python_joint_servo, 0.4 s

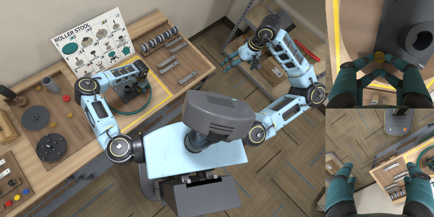R joints 116 71 -82 113 -68 115 138, 376 -304 1192, 0 0 -100, 0 100 0, 112, tips 19 -66 131, 19 66 131, -19 66 131, -19 -66 131. L joints 86 31 -111 88 -94 66 103, 489 127 846, 1 0 -100, 72 69 0, 19, tips 19 17 131, 19 -18 131, -19 -5 127, -19 5 127. Torso joints 731. Base. Camera -24 165 1861, 33 -14 -93, -16 -98 9
right.servo_j([2.023, 1.239, -1.437, 1.977, -1.185, 2.014, 2.407])
right.gripper.move(0.112)
right.move_thumb(0.019, -0.066, 0.131)
right.move_index(0.019, 0.066, 0.131)
right.move_middle(-0.019, 0.066, 0.131)
right.move_ring(-0.019, -0.066, 0.131)
left.servo_j([1.498, 0.533, -1.943, 1.544, -1.636, 1.153, 1.804])
left.gripper.move(0.019)
left.move_thumb(0.019, 0.017, 0.131)
left.move_index(0.019, -0.018, 0.131)
left.move_middle(-0.019, -0.005, 0.127)
left.move_ring(-0.019, 0.005, 0.127)
torso.move(0.731)
base.move(0.000, 0.000, 0.000)

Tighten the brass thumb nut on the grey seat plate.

left.servo_j([1.499, 0.532, -1.943, 1.544, -1.635, 1.154, 1.798])
left.gripper.move(0.031)
left.move_thumb(0.019, 0.024, 0.131)
left.move_index(0.019, -0.026, 0.131)
left.move_middle(-0.019, -0.015, 0.128)
left.move_ring(-0.019, 0.015, 0.128)
